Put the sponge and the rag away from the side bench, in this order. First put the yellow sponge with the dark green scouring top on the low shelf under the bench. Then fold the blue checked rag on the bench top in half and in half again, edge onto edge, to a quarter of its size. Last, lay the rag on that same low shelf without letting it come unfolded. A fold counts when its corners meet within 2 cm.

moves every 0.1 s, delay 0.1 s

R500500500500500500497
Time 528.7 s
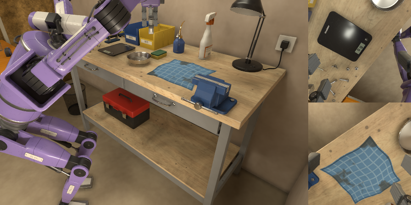C533 R495561500500600500494500600128e466532428 L442550585500600500506500400128e369529583

R500503506500498499500
R501508516501495498492
R502513528502491496500
R503518538503488494486
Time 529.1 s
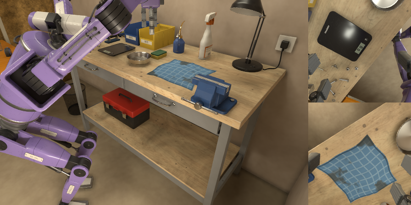C533 R496563505502600501489499599127e467532430 L442550585500600500506500400128e369529583

R503520542503486493500
R503520543503486493494
R503520543504486493500e501507524
R503521543504486494494e500508523
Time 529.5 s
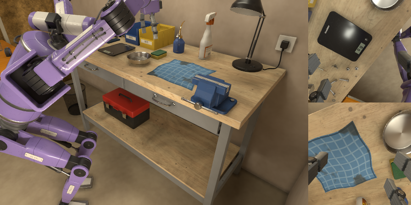C533 R497572523511599507468497595108e468536441 L442550585500600500506500400128e369529583

R504520543504486493500
R504521543504486493494
R503520543504486493500
R503520543504486493494
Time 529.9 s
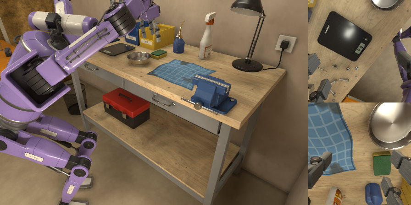C533 R498581542518597515448497586098e468541452 L442550585500600500506500400128e369529583

R503520543504486493500
R503520543504486493497
R503518538504487494500
R502514530503490495500e499517518
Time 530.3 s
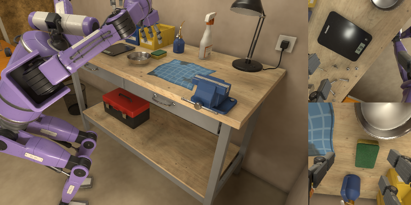C533 R499590561523594524431499572090e467548464 L442550585500600500506500400128e369529583

R502508518502494496500e500513511
R501503507
hold
R500499500
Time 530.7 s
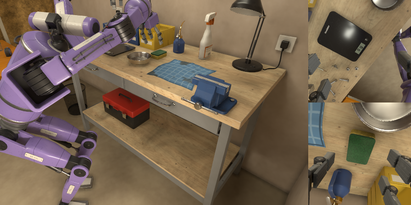C533 R500593568525593527426500567090e466553470 L442550585500600500506500400128e369529583

hold
R503507503
R507516507
R510526511
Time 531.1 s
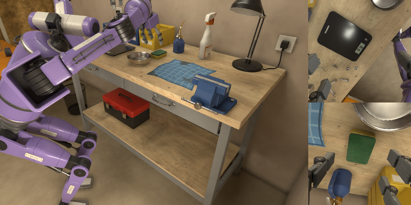C533 R501595569525593528426500567090e467553471 L442550585500600500506500400128e369529583

R513532513
R511533511
R506528507
R504521504
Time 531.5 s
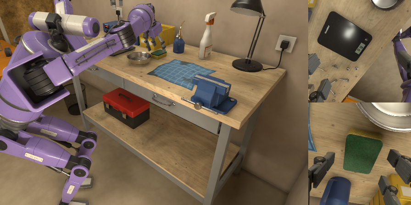C533 R506609574525593527426500567090e466561476 L443550585500600500506500400128e369529583

R502516502
R501510502
hold
hold
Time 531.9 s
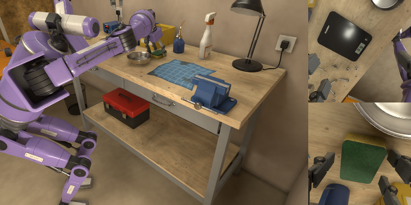C533 R506615575525593528426500567090e467566477 L442550585500600500506500400128e369529583

R500499499500500500460
R500500499500500500460
R500500500500500500460
R501500500500500500460
R500500500
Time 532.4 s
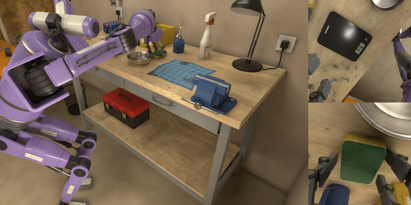C533 R506615575525593528426500567071e467566477 L442550585500600500506500400128e369529583

hold
hold
hold
hold
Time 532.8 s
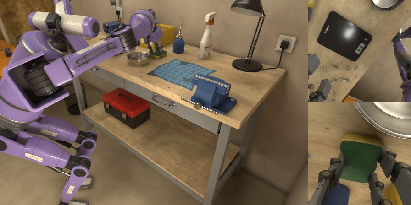C533 R506614575525593528426500567049e467565477 L442550585500600500506500400128e369529583

Re502507501
Re504514500
Re503517502 Le501501501
Re502516503
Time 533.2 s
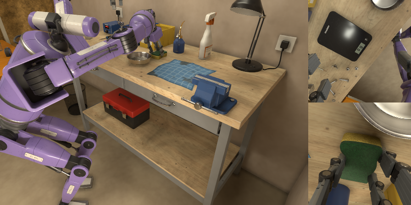C533 R506614574525593528426500567048e468568477 L442550585500600500506500400128e369529583

R501495500e500509503
R500486500
R500475501
R500464501e489482508
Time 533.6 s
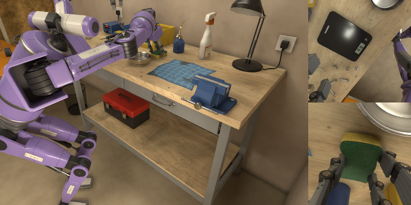C533 R506612574525593528426500567048e468572478 L442550585500600500506500400128e369529584

R499465500e489484508
R499472500e490489509
R500483500
R500495500
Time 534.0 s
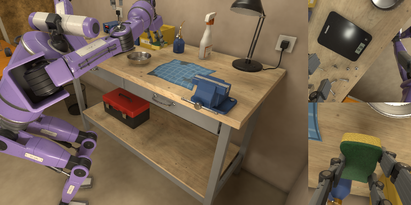C533 R506597574525593528426500567048e464565481 L442550585500600500506500400128e369530583

hold
hold
R500500498
R499500488
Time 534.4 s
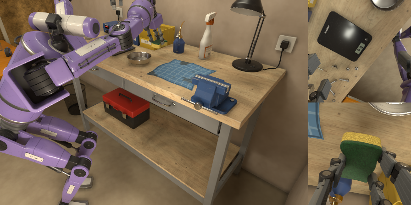C533 R506596574525593528426500567048e463564482 L442550585500600500506500400128e369530583

R498500475
R497500460501500500500
R496500450
R495500446e527511445 Le500500501
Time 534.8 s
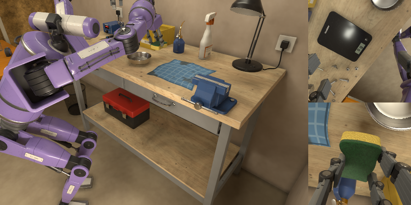C533 R505596564526592528426500567048e472566469 L442550586500600500506500400128e369530583

R494501446
R495501447500500501500
R495501447 L500500500
R495500446
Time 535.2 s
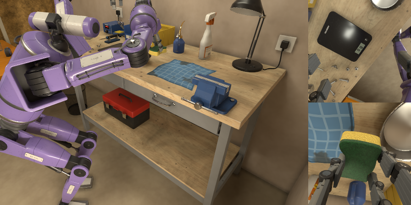C533 R503596541527592530426500567048e482570444 L442550585500600500506500400128e369530584

R494500446
R494500446499500500500
R495501446
R495500447500500501500
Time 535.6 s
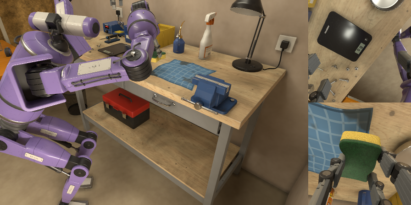C533 R501596517527592530426500567048e484573421 L442550585500600500506500400128e369530584

R495500447500500501500
R495500446
R494500446
R494500447500500500500
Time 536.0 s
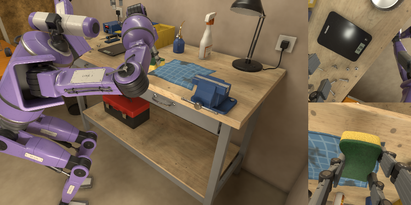C533 R498596494528591530426500567048e481576399 L442550585500600500506500400128e369530584

R495500447
R495500446
R495500446
R494501447e463499453
